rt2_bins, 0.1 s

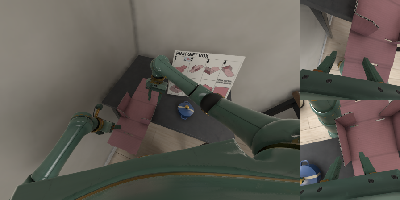R 440 -102 964, -30 17 -94, 51 86 -1, 48. L 352 157 896, 26 -31 -91, -50 -85 15, 70. Base. Camera 107 -14 1461, 56 -11 -82, -19 -98 0

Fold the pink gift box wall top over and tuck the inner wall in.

0 126 125 122 128 128 128 144 127 129 128 128 126 128 93 128 128 128
